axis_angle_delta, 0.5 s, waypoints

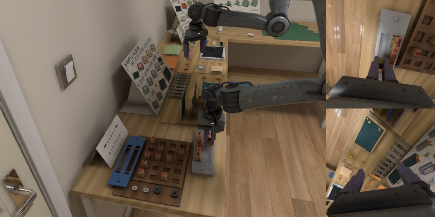R 340 -272 210, 0 0 -100, 71 71 0, 94. L 224 211 59, 0 0 -100, 100 4 0, 15. Base. Camera 238 953 735, 18 -79 -58, -98 -20 -2

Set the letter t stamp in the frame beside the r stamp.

right position: 0.0 0.0 0.0
left position: 0.1 -0.2 -1.3; rotation: -0.84 -0.33 -0.44 0.1; gripper: 0.0
base: 0.0 0.0 0.0
